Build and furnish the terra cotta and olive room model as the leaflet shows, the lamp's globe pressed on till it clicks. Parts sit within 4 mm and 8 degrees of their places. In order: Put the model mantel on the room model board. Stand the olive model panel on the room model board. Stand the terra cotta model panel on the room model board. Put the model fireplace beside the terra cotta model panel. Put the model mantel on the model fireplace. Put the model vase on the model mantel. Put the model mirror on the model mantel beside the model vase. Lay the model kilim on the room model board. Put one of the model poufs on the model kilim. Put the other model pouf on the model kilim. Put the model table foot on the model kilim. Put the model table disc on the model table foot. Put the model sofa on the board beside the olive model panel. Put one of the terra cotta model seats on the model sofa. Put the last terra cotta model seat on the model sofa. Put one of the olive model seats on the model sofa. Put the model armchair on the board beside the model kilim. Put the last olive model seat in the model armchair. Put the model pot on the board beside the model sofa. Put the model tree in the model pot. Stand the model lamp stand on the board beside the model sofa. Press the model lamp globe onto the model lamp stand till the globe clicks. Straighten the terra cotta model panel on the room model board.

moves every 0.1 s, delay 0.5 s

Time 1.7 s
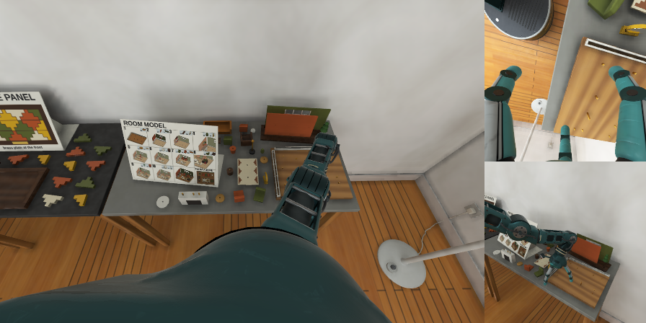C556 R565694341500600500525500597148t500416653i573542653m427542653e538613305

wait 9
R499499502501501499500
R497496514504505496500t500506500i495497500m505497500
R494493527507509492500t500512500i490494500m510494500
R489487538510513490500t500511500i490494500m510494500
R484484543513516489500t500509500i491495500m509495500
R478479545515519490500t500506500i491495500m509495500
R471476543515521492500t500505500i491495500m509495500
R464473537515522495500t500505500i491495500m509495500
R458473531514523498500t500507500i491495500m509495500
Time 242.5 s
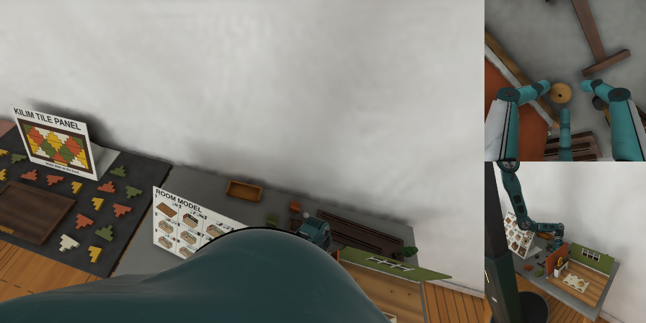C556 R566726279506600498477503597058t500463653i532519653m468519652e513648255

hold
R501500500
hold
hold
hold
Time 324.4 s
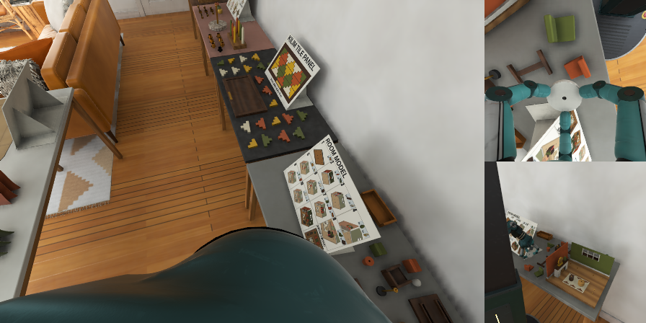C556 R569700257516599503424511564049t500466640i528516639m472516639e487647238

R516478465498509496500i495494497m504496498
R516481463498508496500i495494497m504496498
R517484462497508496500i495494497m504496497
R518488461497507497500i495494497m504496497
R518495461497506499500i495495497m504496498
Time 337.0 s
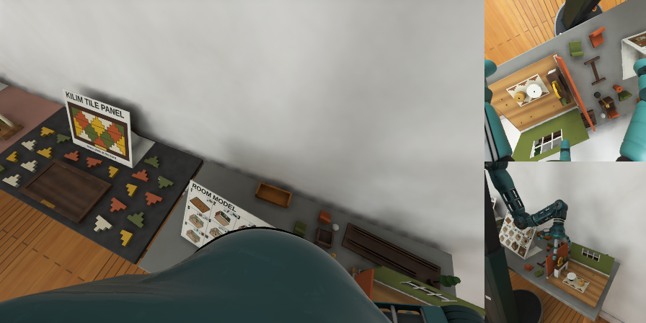C556 R590672223487599504481493598148t500392635i595555637m407554638e535643242

R499500501
hold
hold
hold
hold
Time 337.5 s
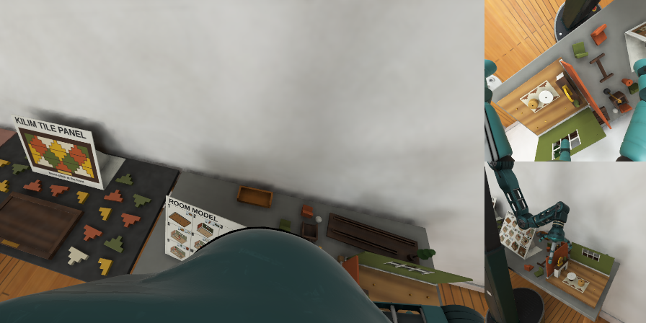C556 R590672223487599504481493598148t500392635i595555637m407554638e535643243

hold
R495502515500496499500 B500500500
R490504530500491498500
R486505540500488497500
R484505545500486498500
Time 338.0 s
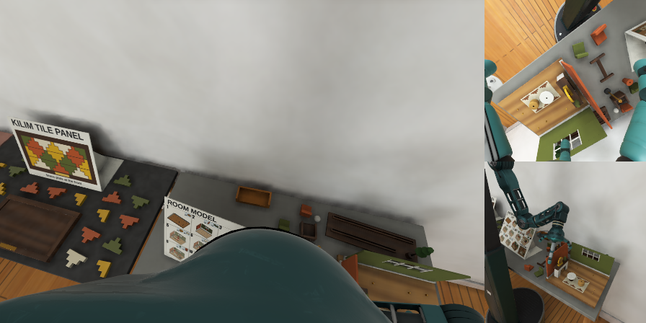C556 R589672224487599504481493598148t500392635i595555637m407554638e535643243

R483506550501483499500
R482506554501481500500
R481508557501480501500
R480510558501479502500
R479510557501479502500
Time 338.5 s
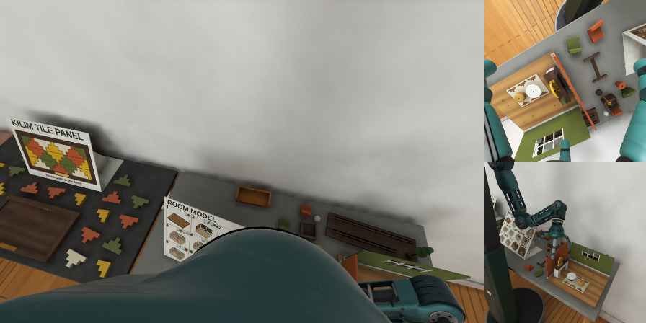C556 R584674240490600502464495593148t500392635i595555637m407554638e526646248

R477509557500479503500
R475509557500478502500
R474510557500478502500
R471512555500478501500
R468514553501477500500
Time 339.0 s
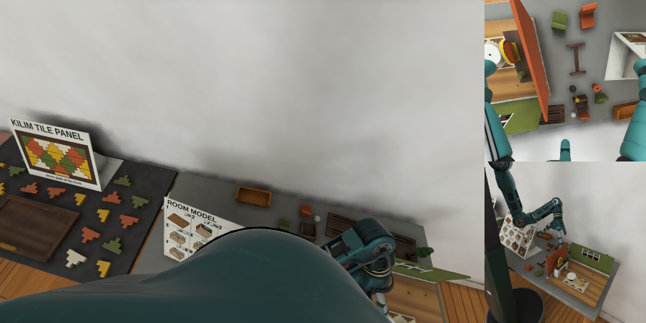C556 R574678270489599498432494573148t500392635i595555637m407554638e517647254

R464513550503477500500
R461511547504478500500
R458510543505478499500
R456510541505479499500
R453511539504480500500
